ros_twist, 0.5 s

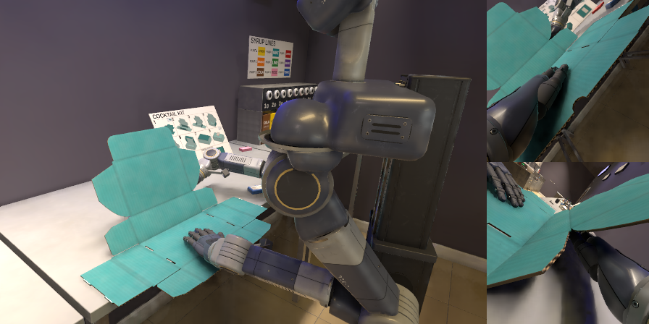R 539 -170 872, 13 43 -89, 24 86 45, 30, tips 55 104 75, 27 143 97, 4 154 102, -18 145 97, -40 122 85. L 321 14 832, 26 -25 -93, -67 64 -36, 30, tips 56 -104 74, 27 -144 97, 4 -155 101, -18 -145 97, -40 -123 85. Base. Camera 10 665 1368, 32 -90 -31, -94 -35 4

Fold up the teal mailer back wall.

right_twist: {linear: {x: -0.044, y: 0.031, z: 0.006}, angular: {x: 0.00, y: 0.00, z: 0.00}}
right_gripper: {position: 0.030}
right_thumb: {thumb_x: -0.001, thumb_y: 0.002, thumb_z: 0.000}
right_index: {index_x: 0.000, index_y: 0.000, index_z: 0.000}
right_middle: {middle_x: 0.000, middle_y: 0.000, middle_z: 0.000}
right_ring: {ring_x: 0.000, ring_y: 0.000, ring_z: 0.000}
right_little: {little_x: 0.000, little_y: 0.000, little_z: 0.000}
left_twist: {linear: {x: 0.000, y: 0.000, z: 0.000}, angular: {x: 0.00, y: 0.00, z: 0.00}}
left_gripper: {position: 0.015}
left_thumb: {thumb_x: 0.000, thumb_y: 0.000, thumb_z: 0.000}
left_index: {index_x: 0.000, index_y: 0.000, index_z: 0.000}
left_middle: {middle_x: 0.000, middle_y: 0.002, middle_z: 0.001}
left_ring: {ring_x: 0.000, ring_y: 0.000, ring_z: 0.000}
left_little: {little_x: 0.000, little_y: 0.000, little_z: 0.000}
cmd_vel: {linear: {x: 0.000, y: 0.000}, angular: {z: 0.000}}
